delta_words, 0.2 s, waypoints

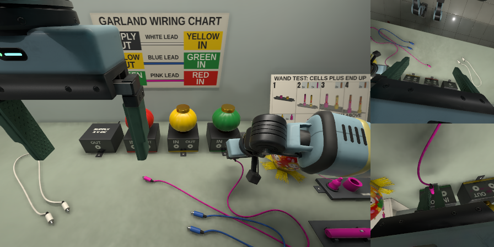R 171 390 359, -5 87 50, -100 -1 -9, 11. L -112 125 128, 0 100 0, -100 0 0, 110. Base. Camera 1273, 0 58 82, 100 0 0

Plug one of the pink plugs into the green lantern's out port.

R right 20 down 14 away 20 cw 4 close 11 L away 1
